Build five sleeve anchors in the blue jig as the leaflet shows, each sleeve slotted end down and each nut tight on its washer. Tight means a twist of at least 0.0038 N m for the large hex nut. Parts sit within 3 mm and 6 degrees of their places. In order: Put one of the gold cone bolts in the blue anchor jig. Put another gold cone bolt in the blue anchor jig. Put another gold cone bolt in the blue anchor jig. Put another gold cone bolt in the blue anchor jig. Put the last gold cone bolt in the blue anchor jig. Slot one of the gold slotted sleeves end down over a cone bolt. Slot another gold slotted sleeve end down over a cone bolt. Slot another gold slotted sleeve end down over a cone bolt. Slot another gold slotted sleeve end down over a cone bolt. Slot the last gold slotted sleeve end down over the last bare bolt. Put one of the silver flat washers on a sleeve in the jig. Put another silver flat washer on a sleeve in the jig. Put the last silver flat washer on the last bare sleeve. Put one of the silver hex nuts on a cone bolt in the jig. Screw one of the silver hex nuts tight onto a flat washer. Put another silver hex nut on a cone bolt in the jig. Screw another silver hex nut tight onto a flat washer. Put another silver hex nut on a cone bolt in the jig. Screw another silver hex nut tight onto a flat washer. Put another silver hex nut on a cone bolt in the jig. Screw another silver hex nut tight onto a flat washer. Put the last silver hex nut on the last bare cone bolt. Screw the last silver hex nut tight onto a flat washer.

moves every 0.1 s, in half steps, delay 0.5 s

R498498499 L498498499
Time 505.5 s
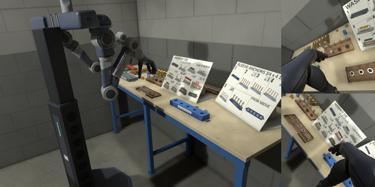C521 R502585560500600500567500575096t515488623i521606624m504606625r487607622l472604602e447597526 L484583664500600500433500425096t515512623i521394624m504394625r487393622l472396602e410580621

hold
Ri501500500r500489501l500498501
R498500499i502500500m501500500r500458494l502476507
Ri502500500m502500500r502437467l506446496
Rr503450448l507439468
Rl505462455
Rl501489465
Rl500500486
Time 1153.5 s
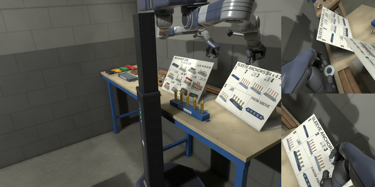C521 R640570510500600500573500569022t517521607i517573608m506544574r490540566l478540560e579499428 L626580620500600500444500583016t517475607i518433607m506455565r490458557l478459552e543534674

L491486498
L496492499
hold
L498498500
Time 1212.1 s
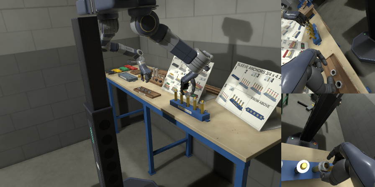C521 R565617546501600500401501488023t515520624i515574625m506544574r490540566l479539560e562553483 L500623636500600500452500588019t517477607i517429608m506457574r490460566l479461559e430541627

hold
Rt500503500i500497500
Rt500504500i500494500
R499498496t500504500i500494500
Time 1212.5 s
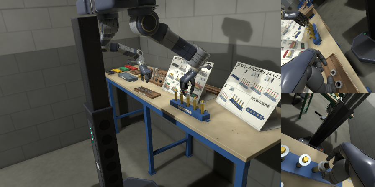C521 R565617546500600500405500468016t515525624i515569625m506543574r490540566l479539559e563549490 L500623636500600500452500588019t517477607i517429608m506457574r490460566l479461559e430541627

Rt500504500i500495500
Ri500494500
Rt500503500i500494500
R499500496500504500500t500501500i500497499
R499500496500526500500t501506499i501495498m500500498r500500499l500500499
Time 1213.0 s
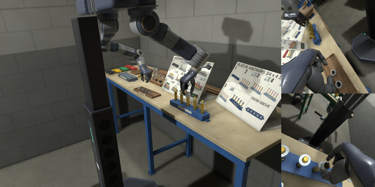C521 R565617546500600500405500468016t515525624i515569626m506543574r490540566l479539560e563549490 L500623636500600500452500588019t517477607i517429608m506457574r490460566l479461559e430541627

R498500499500552500500t501511497i501491497m500500497r500500497l501500497
R500500498502570500500t501512497i501490497e493526442
R501500496502578500500t501513497i502489497m500500497r500500497l501500497
R501498496500582500500t501512497m500500497r500500497l500500497
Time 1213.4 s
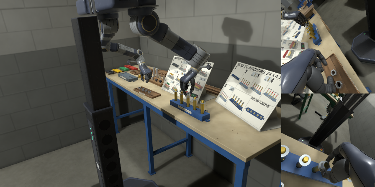C521 R565617546500600500405500468011t515527624i515563626m506543575r490540566l479539560e563549490 L500623636500600500452500588019t517477607i517429608m506457574r490460566l479461559e430541627

R500498498500584500500m500500497r500500497
R500500498502582500500t501511497m500500497r500500497l500500498e452544435
R500500498502582500500m500500497r500500497l500501498
R500500498500584500500
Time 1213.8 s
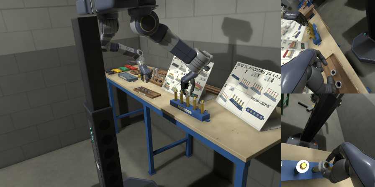C521 R565617546500600500400500503009t515528624i515563625m506544572r490540564l479539558e561553481 L500623636500600500452500588019t517477607i517429608m506457574r490460566l479461559e430541627

R500500498500584500500m500500497r500501498l500501498
R499500496500582500500
R497500497500582500500m500500497l500501498
R498500499500582498500m500501498r499501499e399536507
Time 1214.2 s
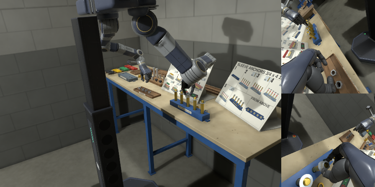C521 R566617546500600500421500561009t515529624i516563626m506544569r490540560l479539555e552563466 L500623636500600500452500588019t517477607i517429608m506457574r490460566l479461559e430541627

R500500498500582498500
R500500498500582500500
R500500498500582500500r500502499
R499500496498576500500
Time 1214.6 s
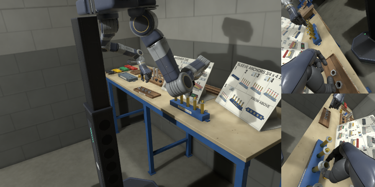C521 R566617546500600500482500598009t515529624i516563626m507544565r490541557l479541552e528576458 L500623636500600500452500588019t517477607i517429608m506457574r490460566l479461559e430541627

R497502495498568500500
R497502495498560499500
R497502495498554499500
R499502494500552500500
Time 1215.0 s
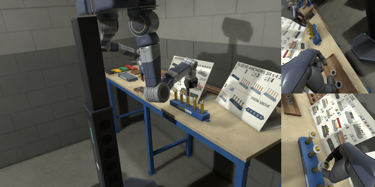C521 R566617546500600501537499593010t515529624i516563626m507545563r490541557l478541551e509581464 L500623636500600500452500588019t517477607i517429608m506457574r490460566l479461559e430541627

R497502497500548500500t501508498i501491497
R499500496500530500500t500503499i500497499
Rt500499500i500501500
Rt500498500i500502500
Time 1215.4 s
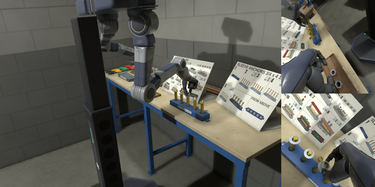C521 R566617546500600500579500561010t515529624i516563626m507545563r490543556l478541551e498581470 L500623636500600500452500588019t517477607i517429608m506457574r490460566l479461559e431541627

Rt500497500i500503500
Rt500496500i500504500
Rt500491500i500510500m500499505r500498503l500500503
Rt500493500m500498507r500497504l500499503
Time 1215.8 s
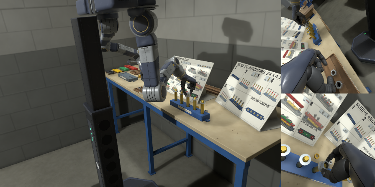C521 R567617546501600500595499532011t515528624i516563625m507545563r490543556l478541551e510581465 L501623636500600500452500588019t517477607i517429608m506457574r490460566l479461559e431541627

Rt500496500i499506500m500498507r500499505l501498506
Rm500500506r500499503l500499504
R497500497500496500500l500500503
R497500497500476500500m500501503r500500502l500500502
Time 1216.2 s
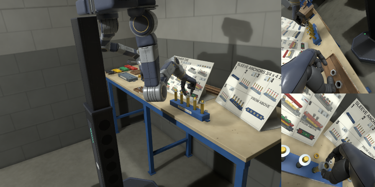C521 R566617546500600500595500532015t515525624i516566626m507545563r490543556l478541551e511581465 L500623636500600500452500588019t517477607i517429608m506457574r490460566l479461559e430541627

R498500499500452500500r500500502
R500496498500440500500r500500502
R500496498500436500500r500500502l500500501
R501498498502424500500r500500502
